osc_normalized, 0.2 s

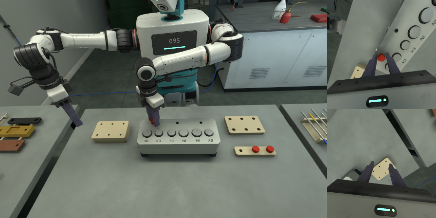R 420 -432 228, 0 0 -100, -82 -57 0, 55. L 399 -131 140, 0 0 -100, 86 51 0, 35. Base. Camera 858 -93 664, -71 1 -71, 9 99 -7

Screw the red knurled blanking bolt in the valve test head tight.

[0.000, 0.000, 0.000, 0.000, 0.000, 0.000, 0.13, 0.000, 0.000, 0.000, -0.001, 0.002, 0.666, 0.45, 0.000, 0.000, 0.000]
